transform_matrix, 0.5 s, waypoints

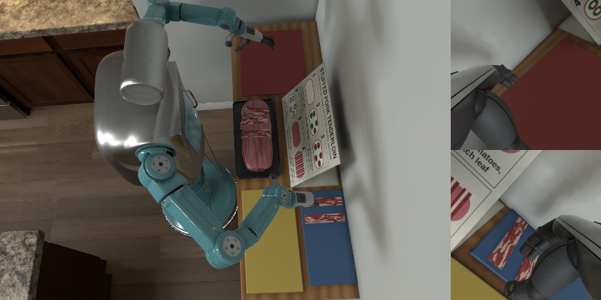R 485 -295 940, 0 0 -100, 100 -7 0, 46, tips 15 16 124, 21 77 125, 4 77 125. L 405 411 983, 0 0 -100, -100 7 0, 96, tips 15 33 110, 21 -125 110, 4 -127 111. Base. Camera 288 -636 2367, -4 39 -92, 99 -11 -9
right matrix: 0.073 0.997 -0.001 0.485 0.997 -0.073 0.002 -0.295 0.002 -0.001 -1.000 0.940; gripper: 0.046; thumb: 0.015 0.016 0.124; index: 0.021 0.077 0.125; middle: 0.004 0.077 0.125
left matrix: -0.074 -0.997 0.001 0.405 -0.997 0.074 0.004 0.411 -0.004 0.000 -1.000 0.983; gripper: 0.096; thumb: 0.015 0.033 0.110; index: 0.021 -0.125 0.110; middle: 0.004 -0.127 0.111
base: 0.000 0.000 0.000

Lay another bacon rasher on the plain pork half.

right matrix: 0.074 0.997 0.004 0.536 0.997 -0.074 0.001 -0.345 0.001 0.004 -1.000 0.916
left index: 0.022 -0.125 0.111; middle: 0.004 -0.126 0.111
